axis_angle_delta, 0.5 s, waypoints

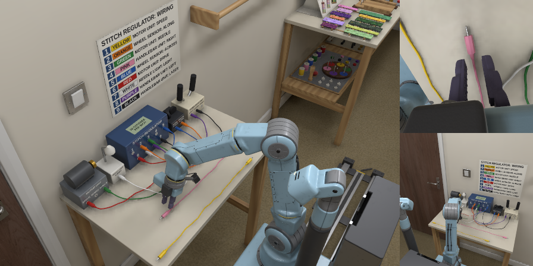R 416 189 902, 3 31 -95, 100 -9 0, 20. Base. Camera -134 749 1939, 44 -59 -67, -80 -59 -1

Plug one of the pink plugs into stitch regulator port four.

position: 0.1 1.3 -3.6
base: 0.0 0.0 0.0
